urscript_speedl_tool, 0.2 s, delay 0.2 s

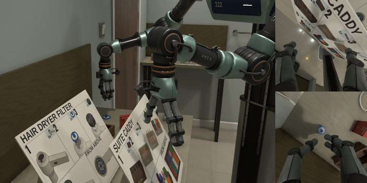R -154 464 1441, 1 100 0, 58 0 -81, 16, tips 0 -17 146, 12 16 147, -12 16 147. L 69 329 749, 0 100 0, -47 0 88, 126, tips 0 75 145, 12 -74 147, -12 -74 147. Base. Camera 581, 0 29 96, 100 -2 0

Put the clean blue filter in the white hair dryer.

speedl(in_tool([0.004, 0.000, 0.096, 0.02, -0.01, -0.07]), a=5) # right
rq_move(222) # right
set_thumb([0.000, 0.000, 0.000]) # right
set_index([0.000, 0.000, 0.000]) # right
set_middle([0.000, 0.000, 0.000]) # right
speedl(in_tool([0.000, 0.000, 0.000, 0.00, 0.00, 0.00]), a=5) # left
rq_move(0) # left
set_thumb([0.000, 0.000, 0.000]) # left
set_index([0.000, 0.000, 0.000]) # left
set_middle([0.000, 0.000, 0.000]) # left
set_base([0.000, 0.000, 0.00])
